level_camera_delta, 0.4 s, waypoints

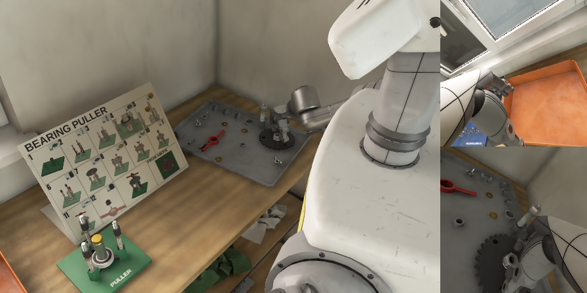R 205 825 1079, 0 100 0, -36 0 93, 21, tips 16 25 122, 17 77 123, 7 47 80, -11 43 71. L -446 512 246, 0 100 -1, 95 0 -32, 104, tips 9 10 133, 25 -112 135, 6 -113 135, -11 -113 131. Base. Camera 854, 0 63 78, 100 0 0

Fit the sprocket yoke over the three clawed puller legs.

R501510500500500500499t500500500i500500500m500500500r500500500 L500500500 B500500500
